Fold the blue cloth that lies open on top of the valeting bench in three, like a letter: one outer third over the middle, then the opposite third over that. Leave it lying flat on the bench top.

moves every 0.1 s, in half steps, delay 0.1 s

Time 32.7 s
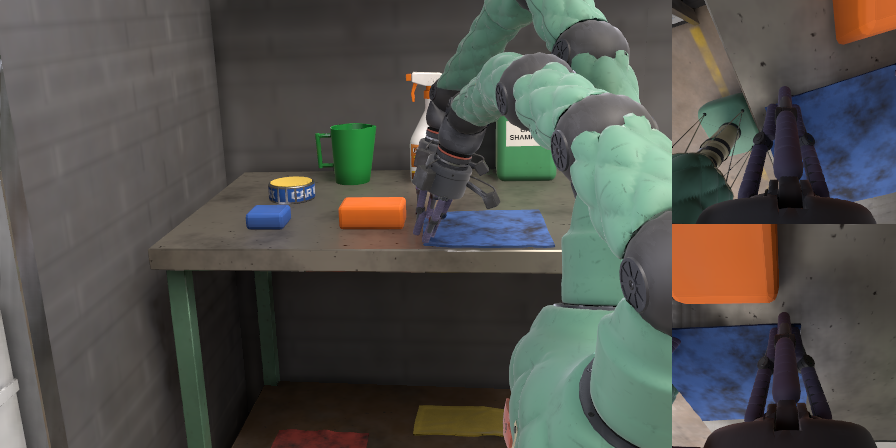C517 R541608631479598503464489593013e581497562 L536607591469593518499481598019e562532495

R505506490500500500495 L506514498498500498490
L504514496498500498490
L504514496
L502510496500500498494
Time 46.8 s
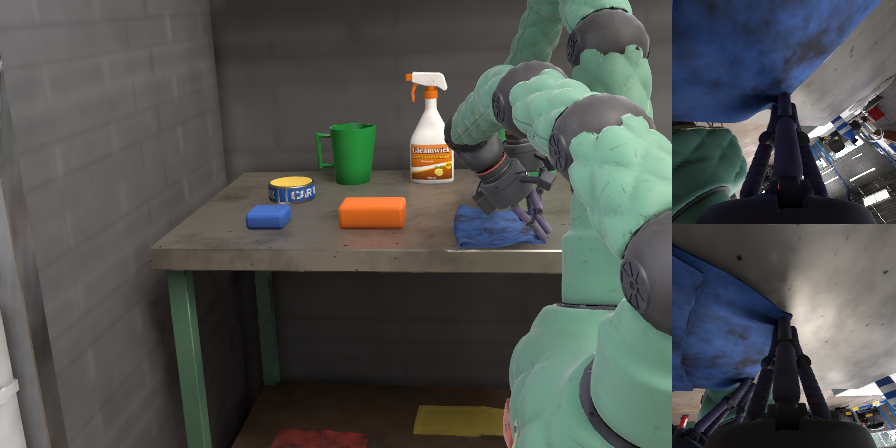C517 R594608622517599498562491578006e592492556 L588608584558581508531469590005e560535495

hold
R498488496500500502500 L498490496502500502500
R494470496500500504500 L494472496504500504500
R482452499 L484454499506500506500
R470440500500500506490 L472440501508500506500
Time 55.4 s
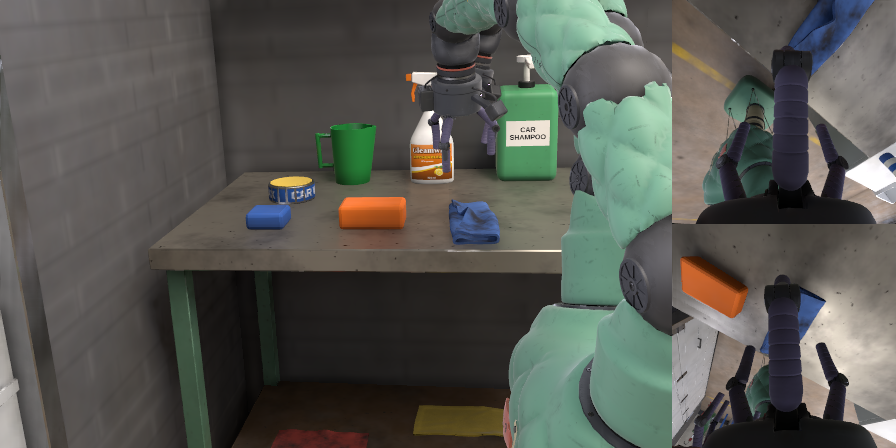C517 R558571639477597503561512578102e589488553 L549570578505598521548479585102e558504478

hold
hold
hold
hold
R504512492500500494488 L507510510502500498488
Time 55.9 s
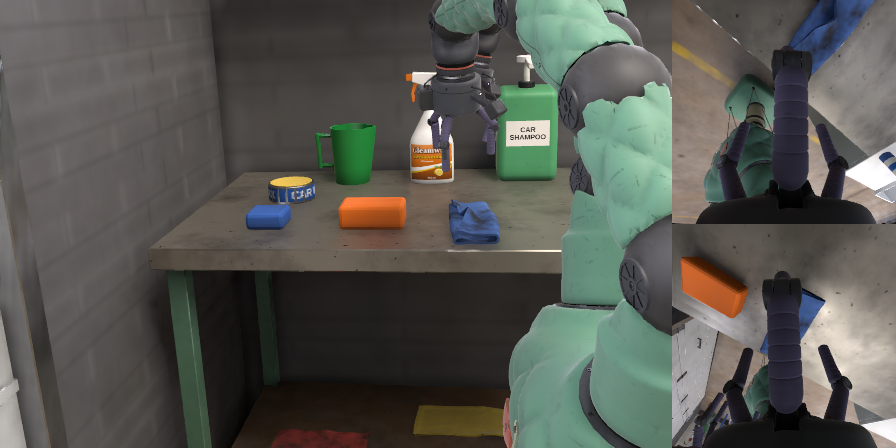C517 R558571639477597503561511578102e589488553 L549570577505598520548480586102e557504478

R509530484499498488465 L515526527504500496465
R513556475497498480500 L524550549506500492500
R516576467497498474460 L529568568510500491460
R518588463496498468460 L532580578513500489460
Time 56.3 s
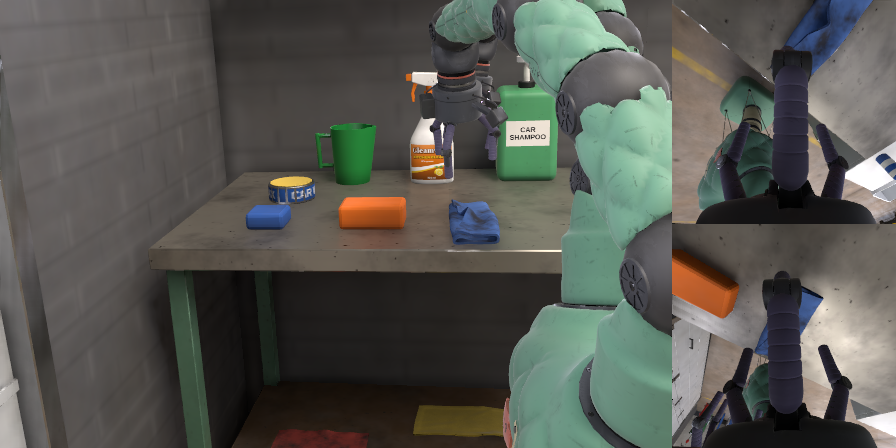C517 R560577636484599502561508579100e589489554 L551575583508597522547477585099e558508481

R518592463496498466460 L534586580513500489460
R518594469496498466462 L532592572513500487462
R515594475496498466500 L527598559513500487500
R511580483497498472500 L520588539513500489500
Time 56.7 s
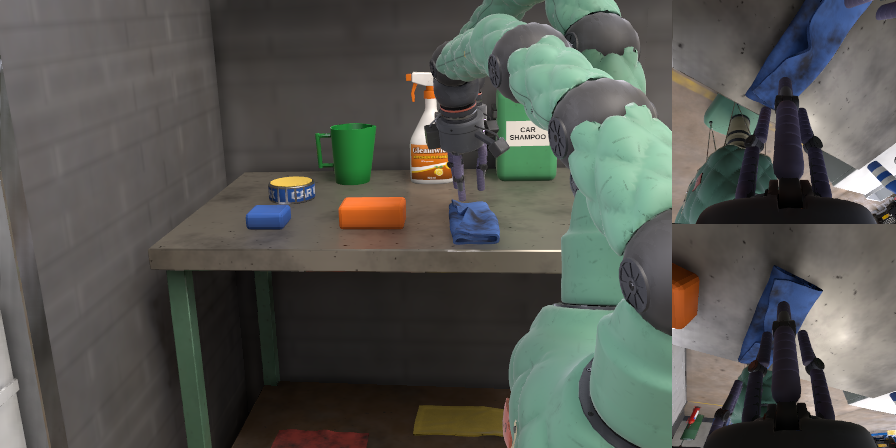C517 R562593631503600499561499579040e586491556 L556589595514595528545469584040e558523490

R507562488499498478500 L511572521
R504542494 L506550506506500496500
R504528498500498494500 L502534496
R504518506 L501520486
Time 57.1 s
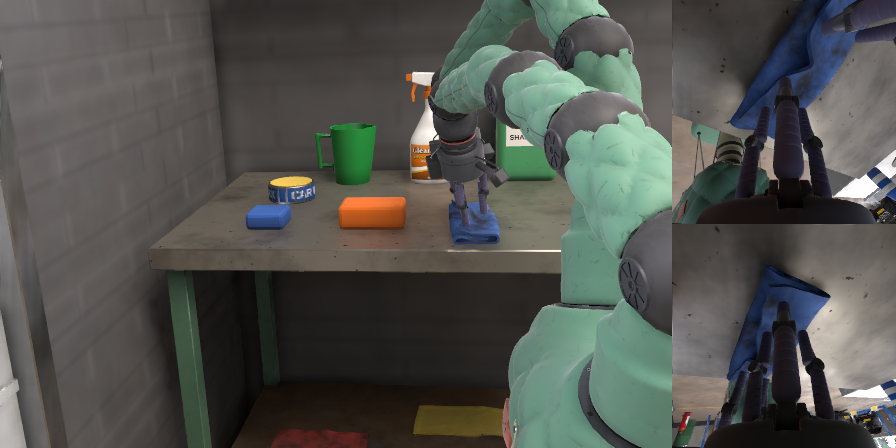C517 R563604630515599498560492580040e582496561 L558601600518593532544463582040e558531494

R503508516 L499508478
R505500522 L498500470
R505498524 L498498468
R505498518 L499498474
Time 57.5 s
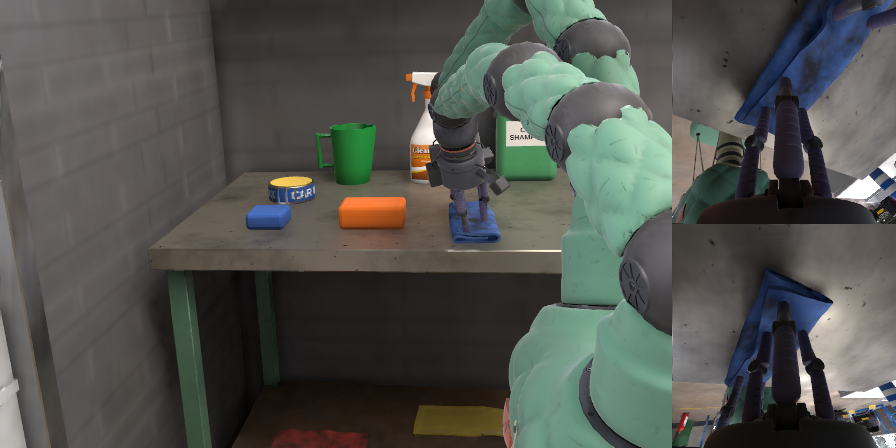C517 R564605632515599498559492580040e581499563 L557603597518593532544463582040e557528492

L501498484
hold
L500498496500500500500
hold
hold
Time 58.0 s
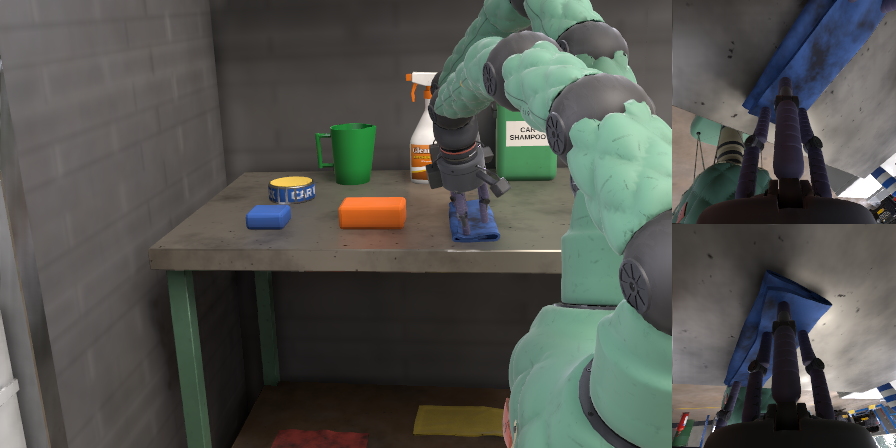C517 R564605634515599498559492580040e581500564 L557603595518593533544463582040e557525490

R500480498 L502480494
R502458500500500500516 L502458492500500500516
R502424504 L503422486
R503394510500500500540 L501394478500500500540
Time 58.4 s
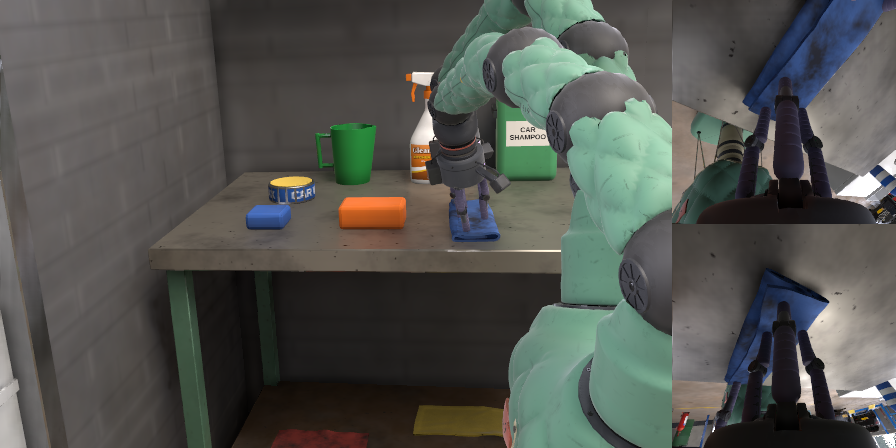C517 R564602635515599498559492580040e581499564 L557600594518593532544463582040e557524489

R503374518500500500540 L498372464500500500540
R505366524500500500540 L496368452500500500540
R505384526500500500540 L497384448500500500540
R505410524500500500539 L496412454500500500540
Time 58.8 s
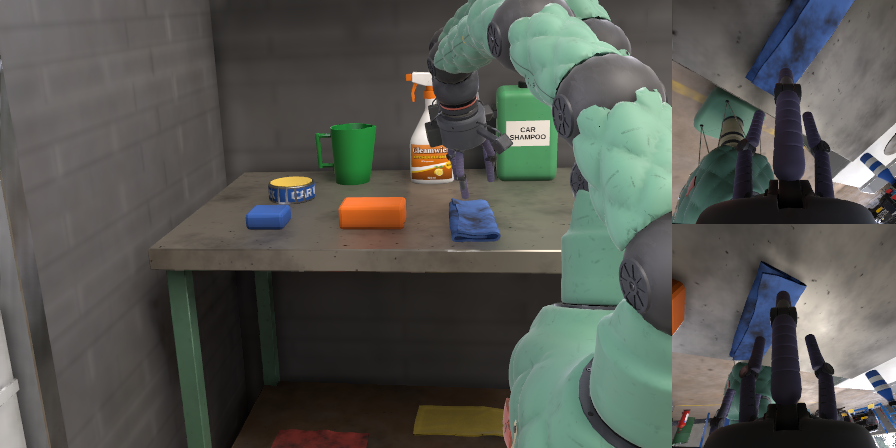C517 R564583638515599498559492580073e582495560 L557581589518593533543462582069e557513483

R503448516 L498446468500500500523
R504474508
hold
hold
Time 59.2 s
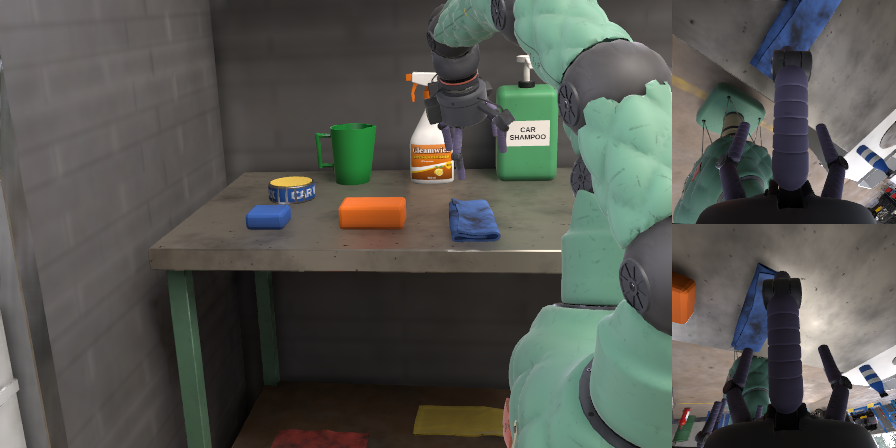C517 R565574641515599498559492580102e582494560 L556572584518593533543462582101e557505477

hold
hold
hold
hold
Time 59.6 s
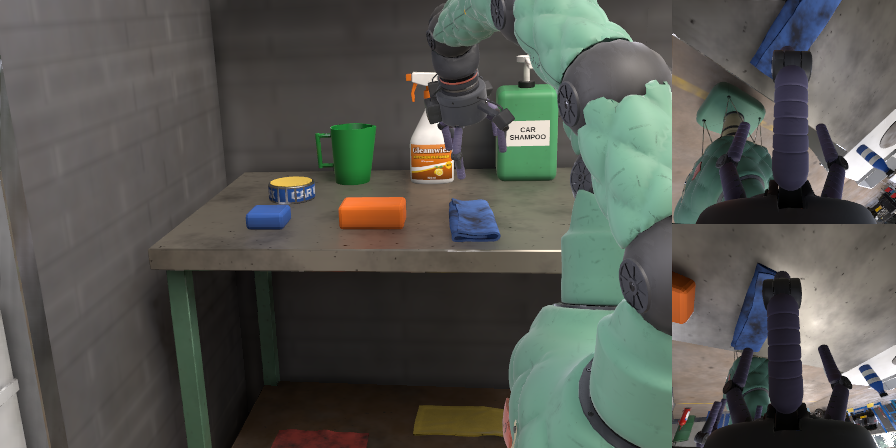C517 R565574641515599498559492580102e582494560 L556572584519593533543462582102e557505477

hold
hold
hold
hold
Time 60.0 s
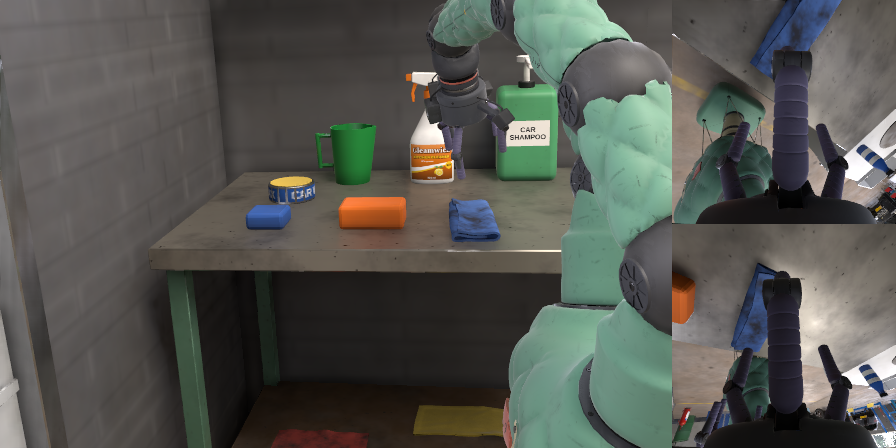C517 R565574641515599498559492580102e582494560 L556572584519593533543462582101e557505477

done
